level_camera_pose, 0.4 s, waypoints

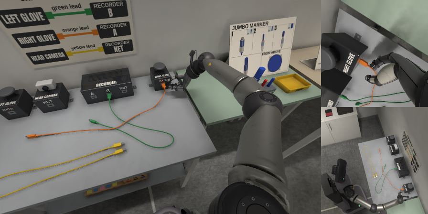R 46 482 565, -95 28 11, 28 96 0, 23, tips 12 22 104, 20 57 105, 6 57 105, -8 34 54. Base. Head -26 50. Camera 570, 0 76 65, 100 0 0
R512621391405528511528596500023t500500500i500500500m500500500r500500500 B500500500 E500500

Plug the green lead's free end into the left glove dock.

R502619382429570512570566526023r500500502
